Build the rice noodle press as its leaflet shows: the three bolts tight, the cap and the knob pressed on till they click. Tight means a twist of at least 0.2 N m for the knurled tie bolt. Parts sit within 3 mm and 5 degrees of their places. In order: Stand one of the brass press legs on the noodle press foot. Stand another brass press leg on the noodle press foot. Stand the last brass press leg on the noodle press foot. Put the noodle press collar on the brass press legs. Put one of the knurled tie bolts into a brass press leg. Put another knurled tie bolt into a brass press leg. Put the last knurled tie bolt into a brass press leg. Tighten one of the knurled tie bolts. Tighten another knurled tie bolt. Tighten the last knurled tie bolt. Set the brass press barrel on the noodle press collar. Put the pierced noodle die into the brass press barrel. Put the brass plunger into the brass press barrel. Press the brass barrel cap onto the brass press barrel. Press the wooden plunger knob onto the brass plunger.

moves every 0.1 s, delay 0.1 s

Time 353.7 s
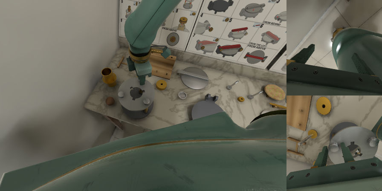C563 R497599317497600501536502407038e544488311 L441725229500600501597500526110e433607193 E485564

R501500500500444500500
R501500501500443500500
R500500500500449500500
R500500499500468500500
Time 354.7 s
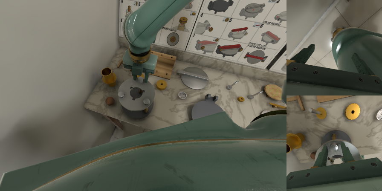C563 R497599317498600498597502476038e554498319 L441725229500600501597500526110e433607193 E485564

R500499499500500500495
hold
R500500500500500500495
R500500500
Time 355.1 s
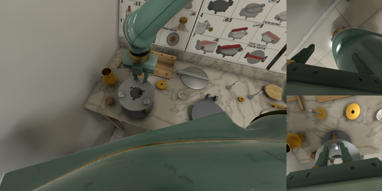C563 R497599317498600498597502476028e554498319 L441725229500600501597500526110e433607193 E485564

R500500500500500500495
hold
R500499500500500500495
hold
R500499500500500500495
R500499500500500500504
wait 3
R500499500500503500500
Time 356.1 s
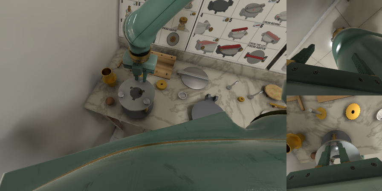C563 R497599317498600498597502476024e554498319 L441725229500600501597500526110e433607193 E485564

R500500500500517500500
R500500500500530500500
R500500500500537500500
R500500500500538500500
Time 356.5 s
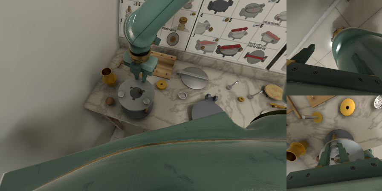C563 R497599317497600499582502443024e551495317 L441725229500600501597500526110e433607193 E485564

R500500500500537500500
R500500500500537500500
R500500500500537499500
R500500500501528499500
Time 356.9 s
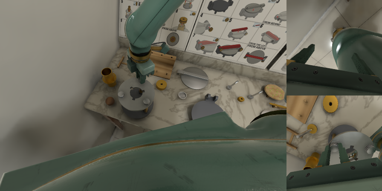C563 R497599317496600500547502412024e547491314 L441725229500600501597500526110e432607193 E485564

R500499500501514500500
hold
R500499500500500500500
hold
hold
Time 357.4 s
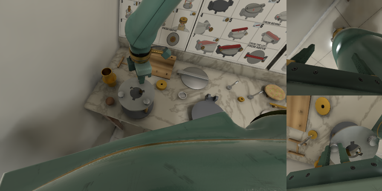C563 R497599317497600501529502404024e543487310 L441725229500600501597500526110e433607193 E485564

R500499500500500500515
R500499500500500500514
hold
R500500499
hold
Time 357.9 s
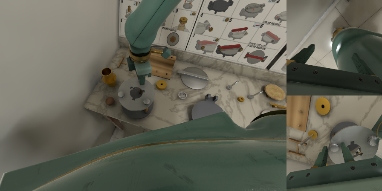C563 R497599317497600501529502404038e543487310 L441725229500600501597500526110e433607193 E485564

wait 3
R500500500500500500492
hold
hold
R500499500500500500492
hold
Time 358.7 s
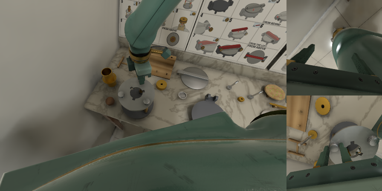C563 R497599317497600501529502404030e543487310 L441725229500600501597500526110e433607193 E485564

R500499500500500500492
hold
R500499500500500500492
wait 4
R500500500500500500514
hold
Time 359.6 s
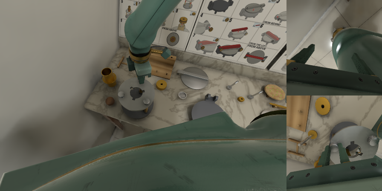C563 R497599317497600501529502404024e543487310 L441725229500600501597500526110e433607193 E485564

hold
hold
hold
R500499499500494500500
R500499499500473500500
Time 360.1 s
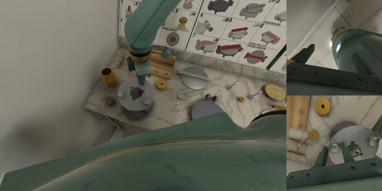C563 R497599317497600501530502405038e543488311 L441725229500600501597500526110e433607193 E485564

R501500499501451500500
R501500500501440500500
R500500500501438500500
R500500501501439500500
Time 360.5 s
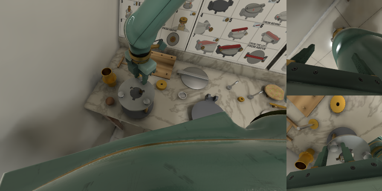C563 R497599317497600500578502437038e549493315 L441725229500600501597500526110e432607193 E485564

R500500501500439500500
R500500500500439500500
R500500499501438500500
R500500499501438500500
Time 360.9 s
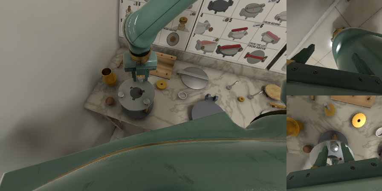C563 R497599317498600498598503521038e557502321 L441725229500600501597500526110e433607193 E485564

R500500499501438500500
R500500500500438500500
R500500500500438500500
R500500500501438500500
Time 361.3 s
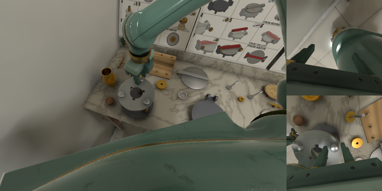C563 R497599317499600498545502590038e562511324 L441725229500600501597500526110e433607193 E485564

R500500499501444501500
R500499499501466500500
R500499500500488500500
R500500500500498500500
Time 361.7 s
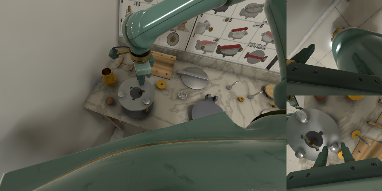C563 R496599317500600499472501596038e565518325 L441725229500600501597500526110e432607193 E485564

hold
hold
R500499500500500500492
hold
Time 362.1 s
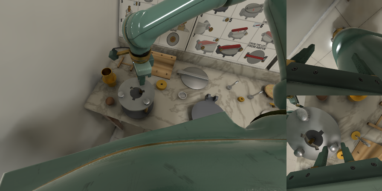C563 R496599317500600499470501596038e565518326 L441725229500600501597500526110e433607193 E485564

R500499500500500500492
hold
R500500500500501500492
hold
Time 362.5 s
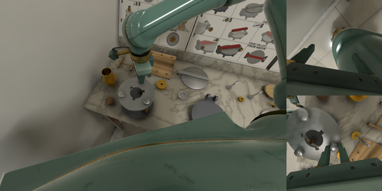C563 R496599317500600498470502595024e565518326 L441725229500600501597500526110e433607193 E485564

R500500500500500500492
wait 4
R500500500500501500500
R500500500500507500500
R500500500500513500500
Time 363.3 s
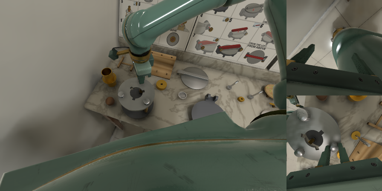C563 R496599317500600498471502596024e565518326 L441725229500600501597500526110e433607193 E485564

R500500500500516500500
R500500499500516500500
R500500499500516500500
R500500499500516500500
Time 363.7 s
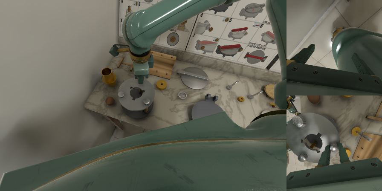C563 R496599317500600498492502600024e564516325 L441725229500600501597500526110e433607193 E485564

R501500499500516500500
R501500499500516500500
R500500500500516500500
R500500500499516500500
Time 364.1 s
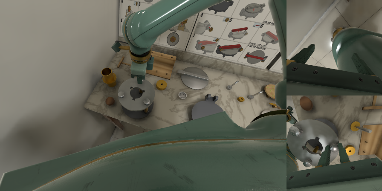C563 R497599317499600498515502599024e564514325 L441725229500600501597500526110e433607193 E485564

R500500500499516500500
R500500500499516500500
R500500500500515500500
R500500500500516500500
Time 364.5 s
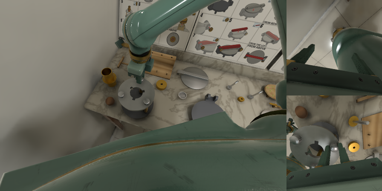C563 R497599317499600498537502593024e563512324 L441725229500600501597500526110e433607193 E485564

R500500500500516500500
R500500499499516500500
R500500499499516500500
R500500499499514500500
